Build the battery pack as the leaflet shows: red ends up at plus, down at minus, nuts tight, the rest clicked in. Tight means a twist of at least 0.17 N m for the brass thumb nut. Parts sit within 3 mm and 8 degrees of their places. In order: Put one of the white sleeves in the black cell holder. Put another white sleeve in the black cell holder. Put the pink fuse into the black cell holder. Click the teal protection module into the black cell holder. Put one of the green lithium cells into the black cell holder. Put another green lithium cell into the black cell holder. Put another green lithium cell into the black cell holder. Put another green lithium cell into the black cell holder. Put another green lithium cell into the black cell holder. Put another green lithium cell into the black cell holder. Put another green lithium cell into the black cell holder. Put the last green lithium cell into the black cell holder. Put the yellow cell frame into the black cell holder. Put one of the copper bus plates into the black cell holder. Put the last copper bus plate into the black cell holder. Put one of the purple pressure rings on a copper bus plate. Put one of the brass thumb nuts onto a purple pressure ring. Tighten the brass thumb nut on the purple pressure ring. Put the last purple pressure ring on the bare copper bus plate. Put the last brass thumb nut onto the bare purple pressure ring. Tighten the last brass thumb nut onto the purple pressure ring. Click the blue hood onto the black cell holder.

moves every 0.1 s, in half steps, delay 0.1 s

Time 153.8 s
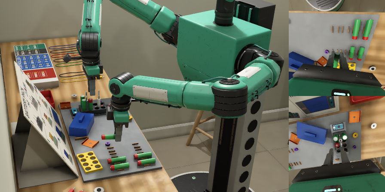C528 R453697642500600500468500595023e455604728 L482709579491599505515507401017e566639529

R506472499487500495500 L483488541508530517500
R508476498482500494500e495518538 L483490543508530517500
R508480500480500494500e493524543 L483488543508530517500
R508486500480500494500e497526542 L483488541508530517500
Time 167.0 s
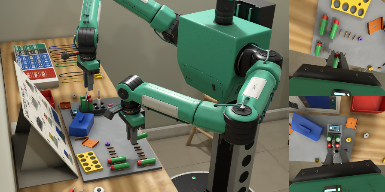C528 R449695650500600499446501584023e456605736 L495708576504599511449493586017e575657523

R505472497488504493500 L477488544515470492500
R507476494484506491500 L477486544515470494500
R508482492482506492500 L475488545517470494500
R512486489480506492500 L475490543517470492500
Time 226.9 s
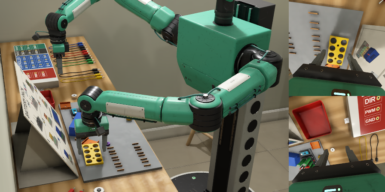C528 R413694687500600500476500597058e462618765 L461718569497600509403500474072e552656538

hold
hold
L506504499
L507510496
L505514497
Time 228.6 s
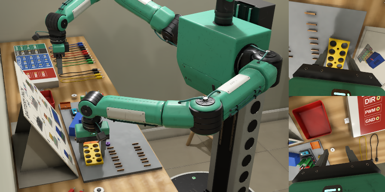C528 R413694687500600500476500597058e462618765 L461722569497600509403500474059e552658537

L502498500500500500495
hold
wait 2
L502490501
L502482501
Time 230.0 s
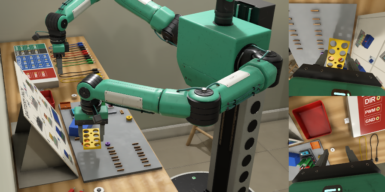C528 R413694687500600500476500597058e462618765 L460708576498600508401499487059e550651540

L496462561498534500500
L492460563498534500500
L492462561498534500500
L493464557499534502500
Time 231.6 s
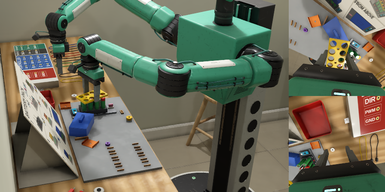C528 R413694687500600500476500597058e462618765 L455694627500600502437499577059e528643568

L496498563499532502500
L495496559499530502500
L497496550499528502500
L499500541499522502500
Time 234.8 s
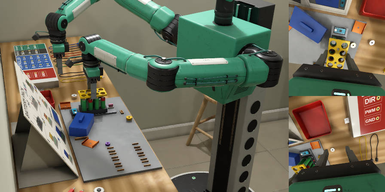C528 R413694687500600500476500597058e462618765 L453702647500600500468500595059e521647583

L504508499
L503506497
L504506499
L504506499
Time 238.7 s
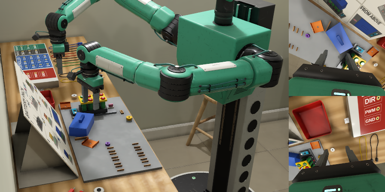C528 R413694687500600500476500597058e462618765 L455699617499600500433499574061e530645563

L515514404500464500500
L511514405500466498500
L508518418500470498500
L505526433500474500500
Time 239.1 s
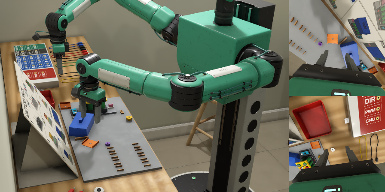C528 R413694687500600500476500597058e462618765 L457703596500600500416500554057e538647552

L502538456498482500500
L500548475498490500503
L502550491
L504546499500500502496
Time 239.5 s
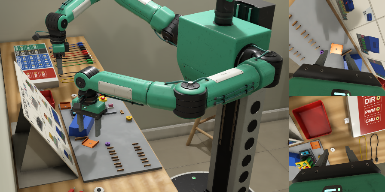C528 R413694687500600500476500597058e462618765 L457712588500600500410500544060e541651548

L504534501
L504520499500500500500
hold
hold
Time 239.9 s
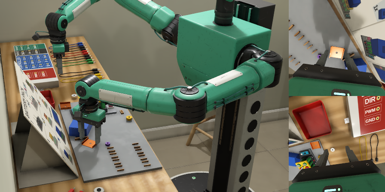C528 R413694687500600500476500597058e462618765 L457719588500600500410500544056e541656548

L502498500
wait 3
L502502500
L504508499
L503510497
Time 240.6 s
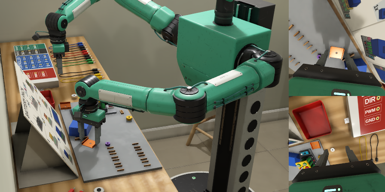C528 R413694687500600500476500597058e462618765 L457719588500600500410500544056e541656548

L501510498
L501508498
L502506500
hold
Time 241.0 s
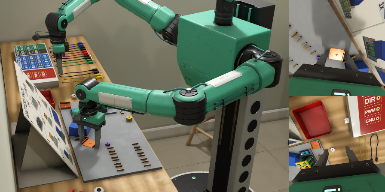C528 R413694687500600500476500597058e462618765 L457722588500600500410500544056e541657548

L504500499
L504498499500500500496
hold
L502498500500500500496
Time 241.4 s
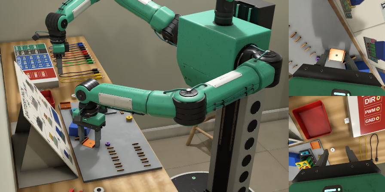C528 R413694687500600500476500597058e462618765 L457722588500600500410500544053e541658548

hold
L502498500500500500496
hold
hold
hold
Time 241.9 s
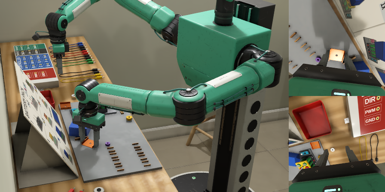C528 R413694687500600500476500597058e462618765 L457722588500600500410500544048e541658548

L504490501500500502496
L504480501
L502464500
L500452500
L500444502
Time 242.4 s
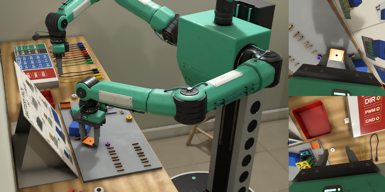C528 R413694687500600500476500597058e462618765 L457719588500600500410500544048e541656548

L501440506
L504442518502506500500
L505446532502514500500
L506454552500522500500
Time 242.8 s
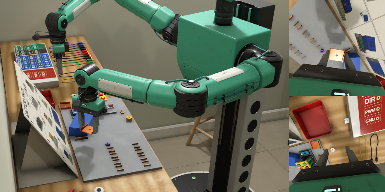C528 R413694687500600500476500597058e462618765 L456707589500600500411499546048e541650548

L504460569500528500500
L502462580500534500500
L503464583500534500500
L506470587500534500500
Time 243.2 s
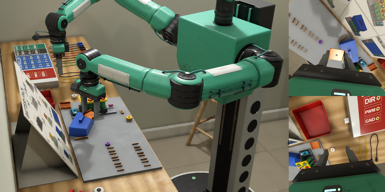C528 R413694687500600500476500597058e462618765 L457698603500600500422500562047e537645554

L508478586500534500500
L504486589500534500500
L501492594500532500500
L501496594500532502500
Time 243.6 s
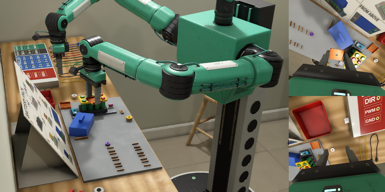C528 R413694687500600500476500597058e462618765 L457693622500600500440500580047e530643563

L503500592500530502500
L505500583500528500500
L507500572500524500500
L506504554502518501500
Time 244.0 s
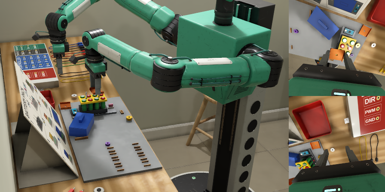C528 R413694687500600500476500597058e462618765 L457694641500600500459500591047e524643576

L506508534502512501500
L503512514
L503514503
hold
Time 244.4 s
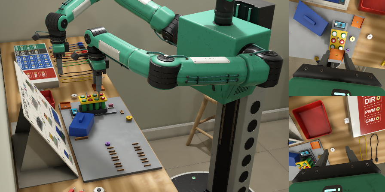C528 R413694687500600500476500597058e462618765 L458695649500600501468499595047e522644581

hold
L502498500
hold
L504498499
L507498496
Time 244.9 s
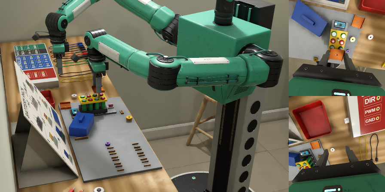C528 R413694687500600500476500597058e462618765 L458697650500600501468499595047e522645581

L509498494
L507498494
L505500497
L504502499
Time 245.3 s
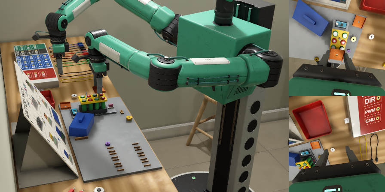C528 R413694687500600500476500597058e462618765 L459697649500600501468499595047e522645580

L502498500
hold
L504498499
hold
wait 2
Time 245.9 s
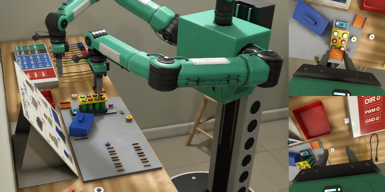C528 R413694687500600500476500597058e462618765 L459697649500600501468499595047e522645580

hold
L502498501500502500500
L500498502
L500498502
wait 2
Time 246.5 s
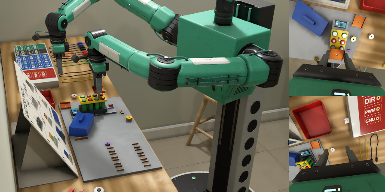C528 R413694687500600500476500597058e462618765 L458697649500600501469499595047e522645580

L503500497
L504504499
L504508499
L504510499
L504510499
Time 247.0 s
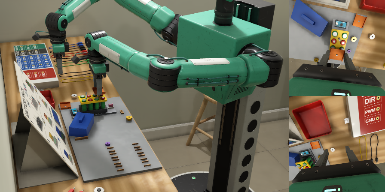C528 R413694687500600500476500597058e462618765 L459699649500600501469499595047e522645580

L504510499
L504510499
L504510499
L503508497
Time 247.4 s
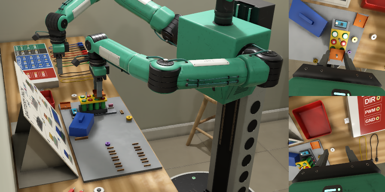C528 R413694687500600500476500597058e462618765 L459701649500600501469499595047e522647580

L503508497
L504498499
hold
hold
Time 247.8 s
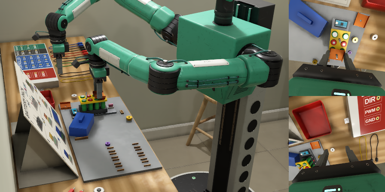C528 R413694687500600500476500597058e462618765 L459702649500600501469499595047e522648579

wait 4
L501496498
L501498498
L501500498
L502502500
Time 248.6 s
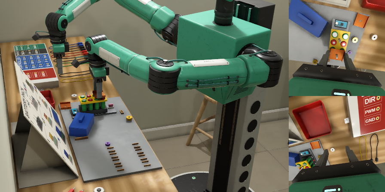C528 R413694687500600500476500597058e462618765 L458702649500600501469499595047e522648580

hold
L504500501
hold
hold
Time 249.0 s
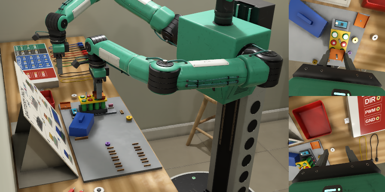C528 R413694687500600500476500597058e462618765 L459703649500600501469499595047e522648580

L502498500500500500515
L502498500500500500510
hold
hold
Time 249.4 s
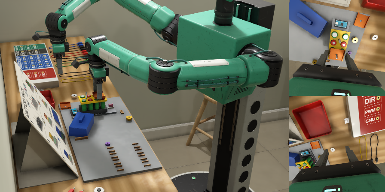C528 R413694687500600500476500597058e462618765 L458703649500600501469499595057e522648580

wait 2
L504492499
L504482501
L502466501
L502456501500498500503
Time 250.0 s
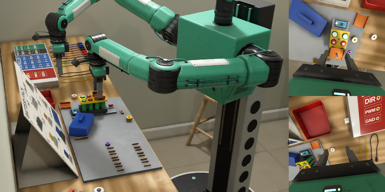C528 R413694687500600500476500597058e462618765 L459701649500600501469499595057e522647580

L504462491500490500500
L505474476500482500496
L509486461500476500500
L516496455500470500496
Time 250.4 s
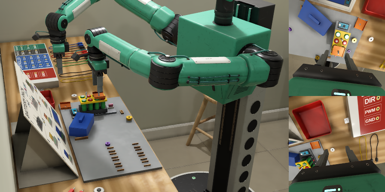C528 R413694687500600500476500597058e462618765 L459694646500600500460500592054e523643579

L516502453500466500500
L516504455500466500500
L514504454500466500500
L513502452500466500496
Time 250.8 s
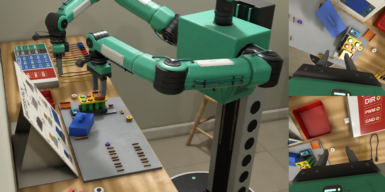C528 R413694687500600500476500597058e462618765 L462695636500600500439499579051e527643570

L513500448500466500500
L513500448500466500500
L515502449500466500500
L516504453500466500495
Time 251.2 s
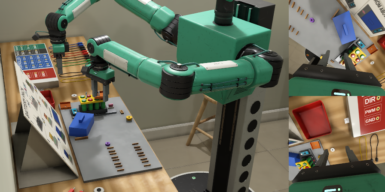C528 R413694687500600500476500597058e462618765 L464695625499600500421499561047e531643562

L516502453500466500500
R504498499 L516500453500466500500
R504500493 L513500452500466500500
R507504484 L511502452500466500496
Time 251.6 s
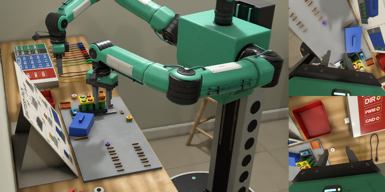C528 R413694687500600500476500597058e462618765 L466696615499600500408499539042e536643554

R512512471 L513504452500466500500
R519518457 L516506453500466500500
R522524444 L515508451500464500500
R522526437 L515510451500464500496
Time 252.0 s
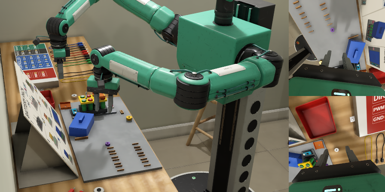C528 R415698680500600500476500597058e459616760 L469697605499600500401499514038e542644548

R521528433 L516516453500466500500
R521530433 L516522455500466500496
R522530437 L516534455500466500500
R522530444 L513546458500468500500
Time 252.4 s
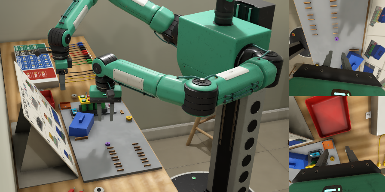C528 R419705666500600500476500597058e455614747 L471702595499600500401499488030e547645542

R517534459 L511550467500472500500
R514540472 L507548476498478500500
R511542485 L505544487500486500500
R507538494 L505540495500494500503
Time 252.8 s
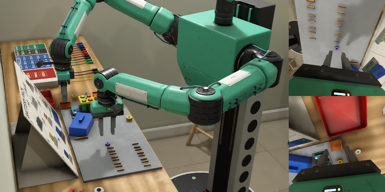C528 R422713658500600500476500597058e451614737 L473713588500600500405500470030e551651538

R506528499 L504532499500498500500
R506518499 L504520501
R504508499 L504508499500500500495
hold
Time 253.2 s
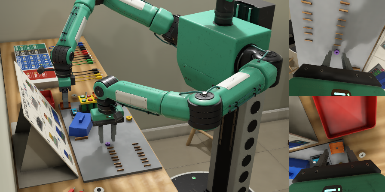C528 R423719657500600500476500597058e450617734 L473719588500600500405500468032e551655538

hold
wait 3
R504502499
R504506499500502500500
R504510501
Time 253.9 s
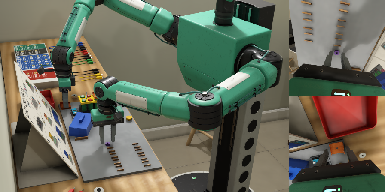C528 R423719657500600500476500597058e450617734 L473719588500600500405500468028e552655538

R504510501
R504508499
R502506500
R502502500
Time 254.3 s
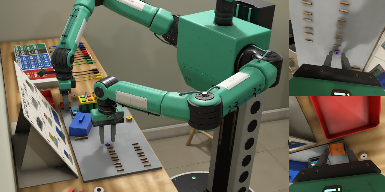C528 R423722657500600500477500597058e449618733 L473719588500600500405500468028e551655538

hold
R502498500500500502496
hold
R502496500500500500496
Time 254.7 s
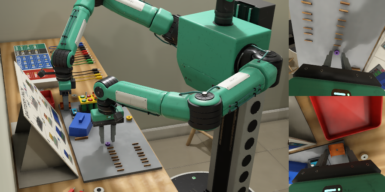C528 R423722657500600500477500597054e449618733 L473719588500600500405500468028e551655538

hold
R502498500500500500496
hold
R504498499500500500496
